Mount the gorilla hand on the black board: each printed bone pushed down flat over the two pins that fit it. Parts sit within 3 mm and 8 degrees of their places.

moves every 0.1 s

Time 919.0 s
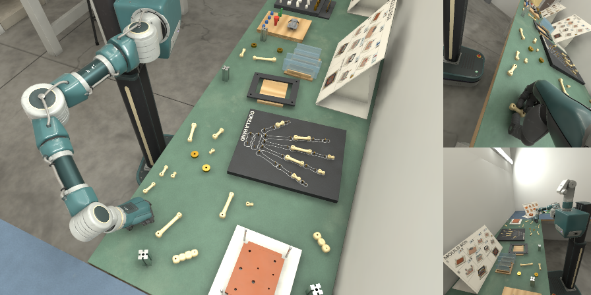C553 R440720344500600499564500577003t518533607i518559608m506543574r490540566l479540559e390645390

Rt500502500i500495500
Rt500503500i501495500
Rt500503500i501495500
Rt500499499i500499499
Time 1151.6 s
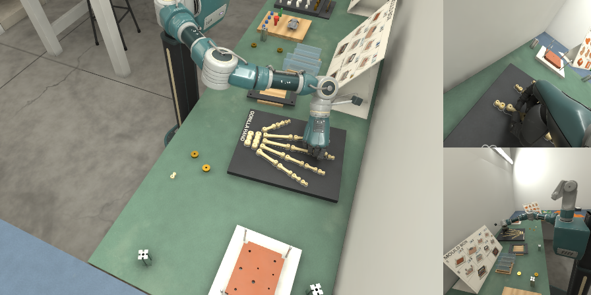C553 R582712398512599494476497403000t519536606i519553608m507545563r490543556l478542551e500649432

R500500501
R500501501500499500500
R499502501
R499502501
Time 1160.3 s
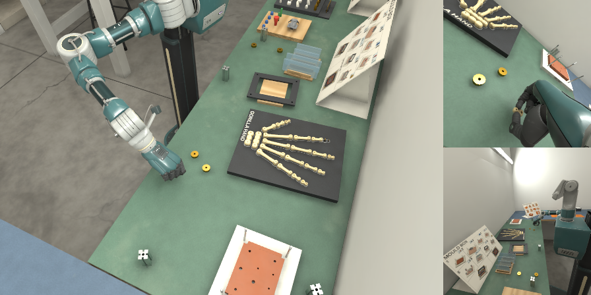C553 R462713381499600500589501454000t517535606i519556608m507544568r490541561l479540555e390652454

hold
hold
R509498503500502500500
R519496505501505500500
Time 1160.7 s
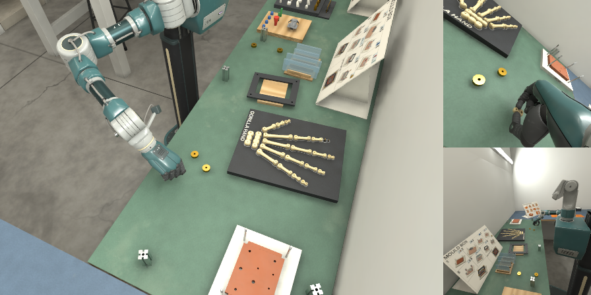C553 R463713381499600500589501454000t517535606i519556608m507544568r490541560l479540555e390652454

R534493508501509500500
R546492511500512499500
R559491516500515499500
R566491519500516499500
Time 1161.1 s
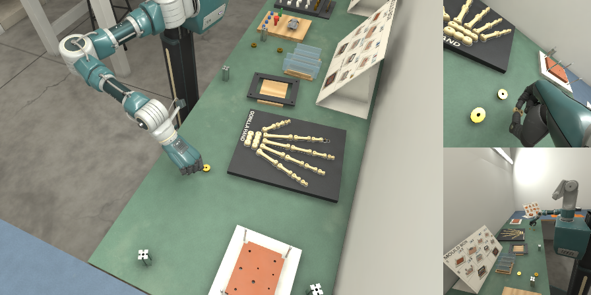C553 R480710385500600501580501441000t517535606i519556608m507544568r490541560l479540555e396649448

R570490521501517499500t501502500i501497499
R569490521501518499500t501503500
R568492519500518499500t501503499r500500499l500500499
R567496516500518499500i500497498m500500499
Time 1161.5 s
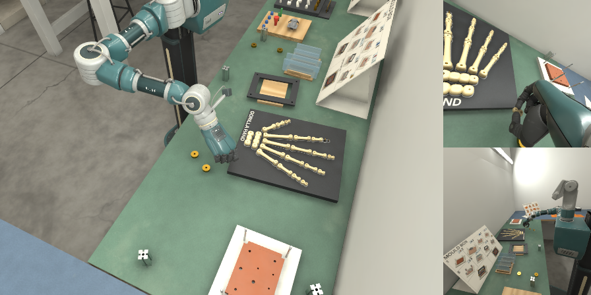C553 R508706393501600502564501423000t518535606i519556608m507544568r490541560l479540555e412647434

R568497516500518499500
R569497517501518499500e573491474
R569499517500518499500e578491479
R568501515500518499500e579494486
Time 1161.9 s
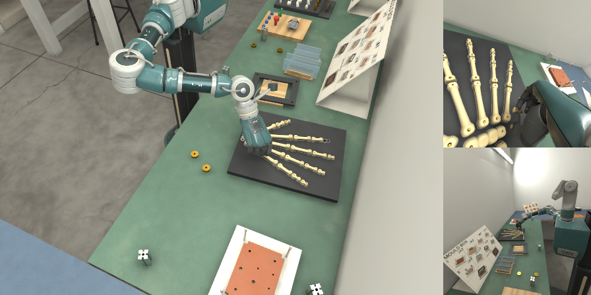C553 R536706399502600502543501410000t518535606i519556608m507544567r490541560l478540554e441644423

R567502516500517499500e580498495
R568500516500517499500e580499502
R568500518499517499500e581501510
R567500519500517499500
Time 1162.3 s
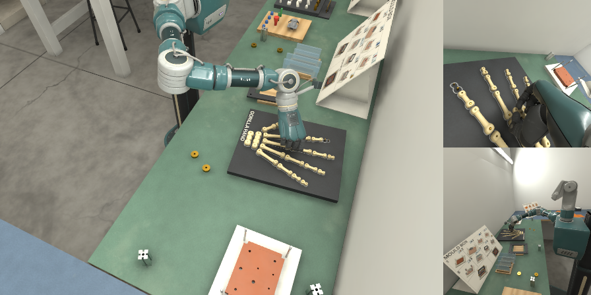C553 R563707404504600502520501402000t518535606i519556608m507544567r490541560l478540554e474643423

R561504519500516499500
R554507516500514499500
R543507513499511498500
R532508511499508499500
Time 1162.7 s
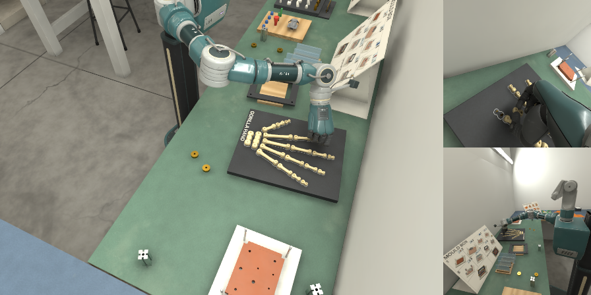C553 R586709411505600502501502400000t518535606i519556608m507544567r490541560l478540554e500647432

R520505509499505499500
R511504507499503499500
R504501504
R501500502
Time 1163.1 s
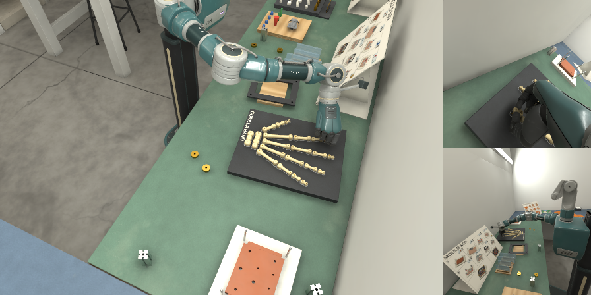C553 R592711413506600500495501400000t518535606i519556608m507544567r490541560l478540554e507649437

R500499501500500499500
hold
hold
R498498502500503499500
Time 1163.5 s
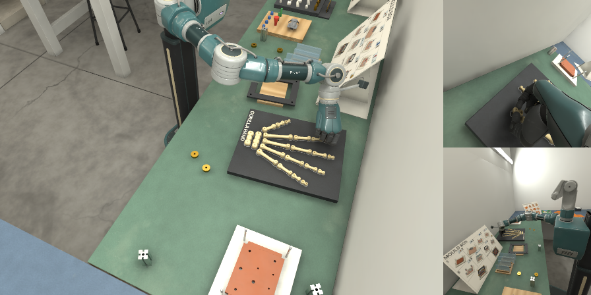C553 R592711413507600501495501400000t518535606i519556608m507544567r490541560l478540554e507649437

R496498502500506498500
hold
R498499502
hold
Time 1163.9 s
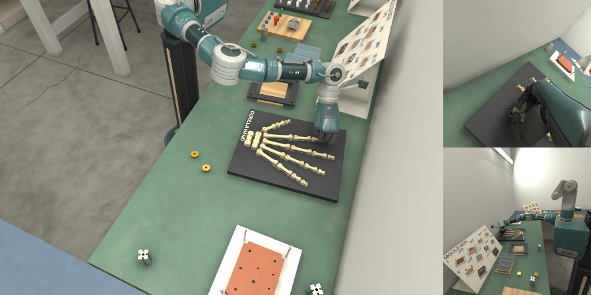C553 R591711413509600500490501401000t518535606i519556608m507544567r490541560l478540554e506649436

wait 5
R499499502
Re502496501
hold
R500499501
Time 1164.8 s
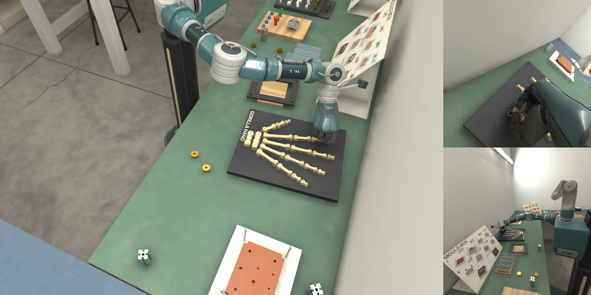C553 R591711413509600500490501401000t518535606i519556608m507544567r490541560l478540554e506648436

hold
R500501502500501500500
R500503503
R500504503499501500500
R499503501
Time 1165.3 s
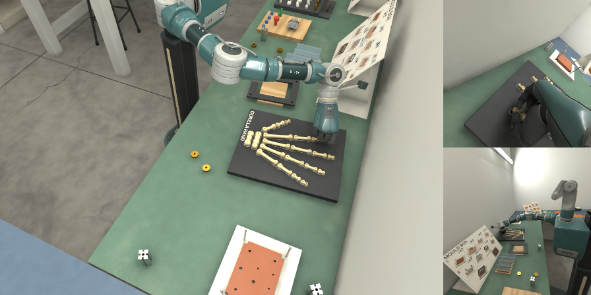C553 R591712414509600500489501401000t518535606i519556608m507544567r490541560l478540554e507648437

R499502501
R498502500
R498502500
R499502501
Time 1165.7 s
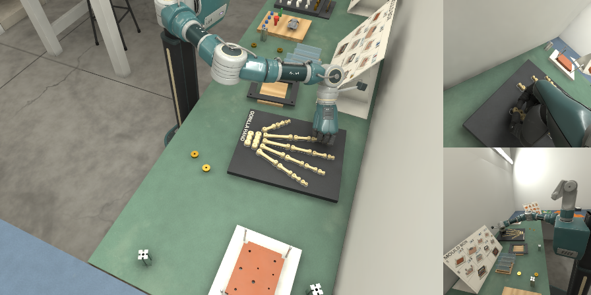C553 R591713413509600499489500401000t518535606i519556607m507544567r490541560l478540554e507649437

Rt500502500
hold
Rm500500501
Rl500500501
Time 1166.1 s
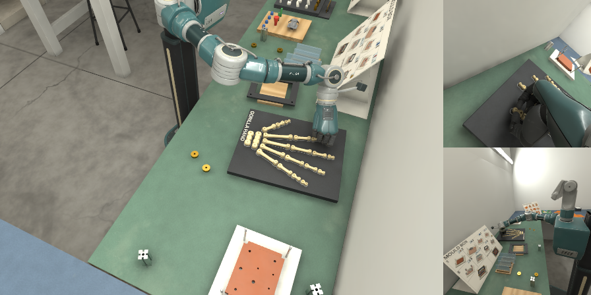C553 R591713413509600499489500401000t518535607i519556608m507544567r490541560l478540554e507649437

Ri500498499r500500501
hold
R499501501
R499502501
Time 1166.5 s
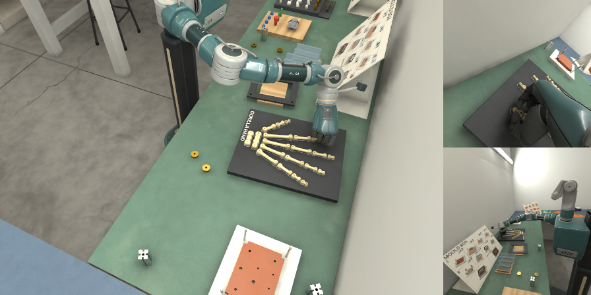C553 R591713413509600499489500401000t518535607i519556608m507544567r490541560l478540555e507649437

R499503501
R500503501
hold
hold
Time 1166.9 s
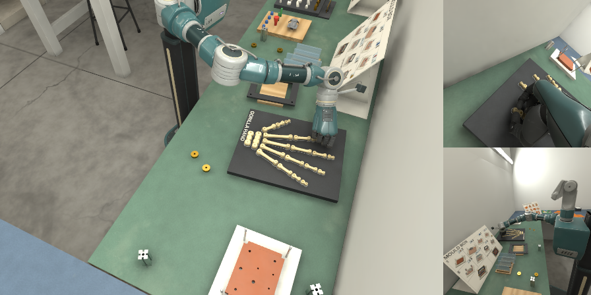C553 R591715413509600500489501401000t518535607i519556608m507544567r490541561l478540555e507650437

hold
hold
Rt500501500i500499500
Rt500499500i500501500
Rt500498500
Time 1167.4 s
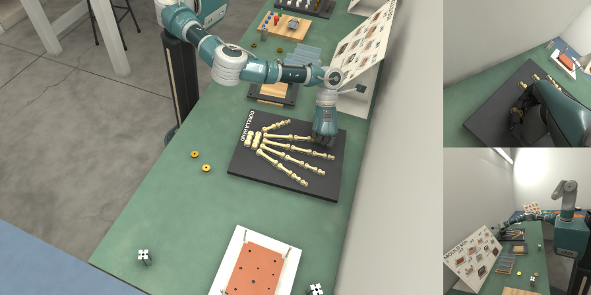C553 R591715413509600499489500401000t518534607i519556608m507544567r490541561l478540555e507650437

Rt500498500i500502499
Rt500497500i499503500
Rt500495500i499507500m500500501r500500501l500500501
Rt500495501i499508500m500500502r500500502l500499502
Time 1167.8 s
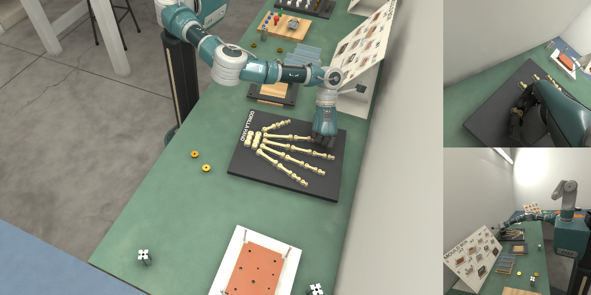C553 R591715413509600499489500401008t518529607i518562608m507544568r490541561l478540555e507650437

Rt499497500m500500505l501499503
Rr500500502l501499503
Rm500500504r500500502
Rr500500502
R499498502r500500502l500500501
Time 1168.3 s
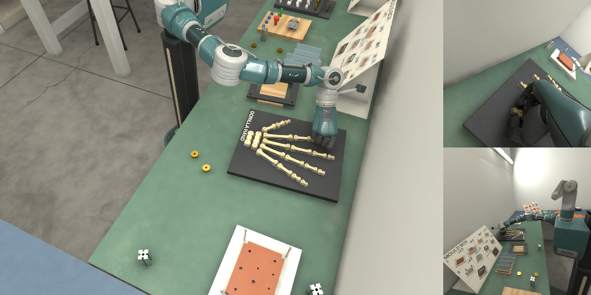C553 R591715413509600499489500401012t517527607i517566607m507543574r490541564l479539559e507650437

R499492502500500501500
R499484504501501502500r500499501
R498472511501505502500
R494463520500510502500
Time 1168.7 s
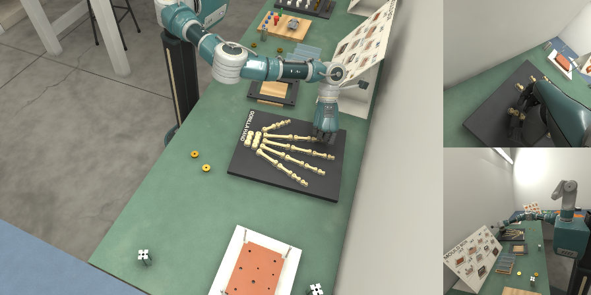C553 R590711414507600500488501401012t517527607i517566607m507543574r490540566l479539559e507647437

R488458534500519502500
R483461546501527503500e515481513
R482465554501531503500e520473519
R483468553501530503500e520465522
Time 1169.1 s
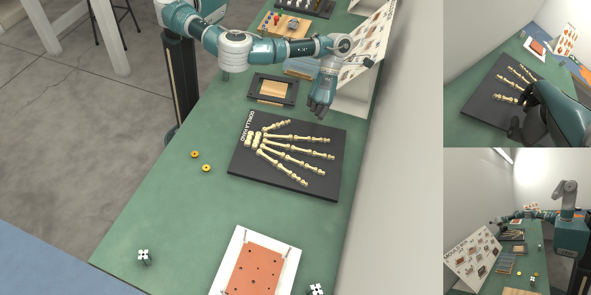C553 R585694431505600499455501411012t517527607i517566607m507543574r490540566l479539559e512639441

R485472546501526503500e516465522
R488477537502522503500e513471520
R492485526502516502500e510482515
R496492517502510502500e507490511
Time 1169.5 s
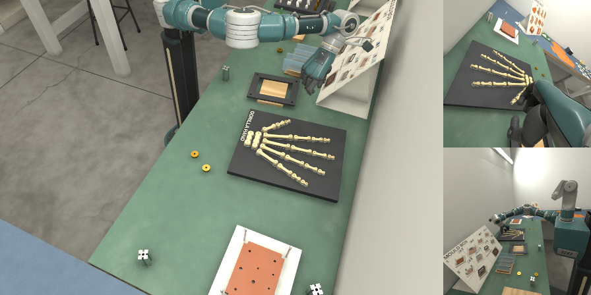C553 R580684446502600500430501428012t517527607i517566607m507543574r490540566l479539559e517627448

R498497508
hold
hold
hold
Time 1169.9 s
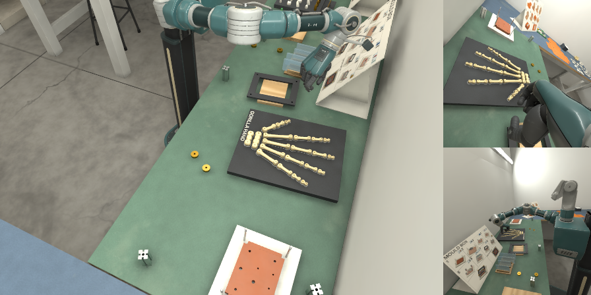C553 R579684447500600501428501431012t517527607i517566607m507543574r490540566l479539559e518626450

hold
R500499502
hold
hold
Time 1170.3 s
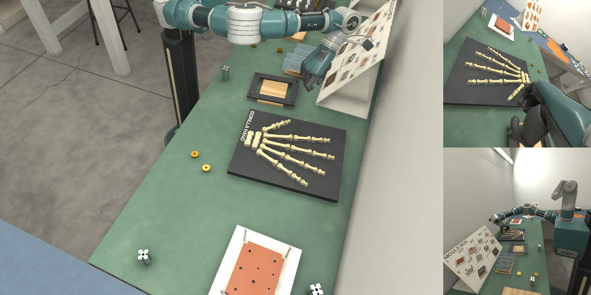C553 R579684448500600501428501431012t517527607i517566607m507543574r490540566l479539559e518626450

hold
hold
hold
hold
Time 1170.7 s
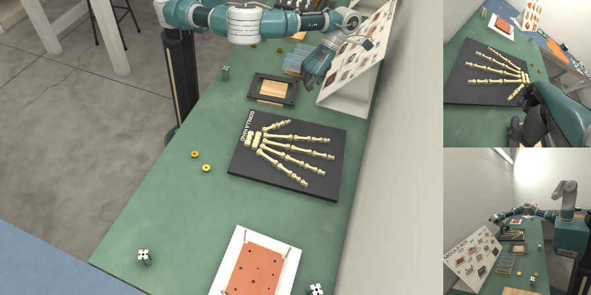C553 R579684448500600501428501431012t517527607i517566607m507543574r490540566l479539559e518626450

done
